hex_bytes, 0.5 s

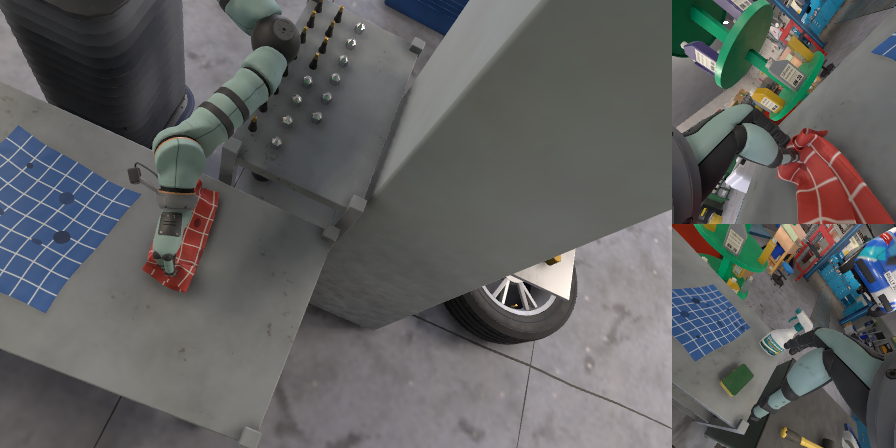R -466 565 566, 0 100 0, -34 0 -94, 81, tips 13 -10 103, 18 89 104, 3 90 105. L -68 835 221, 9 92 -38, 5 38 92, 0, tips 11 -28 105, 15 -41 105, 4 -40 106. Camera 1765, 25 90 36, 96 -27 0

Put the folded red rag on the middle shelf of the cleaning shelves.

80080080080080080000080080080080080080080080080082B6EF8F57CD7EE81DFFF800800800800800800800800800
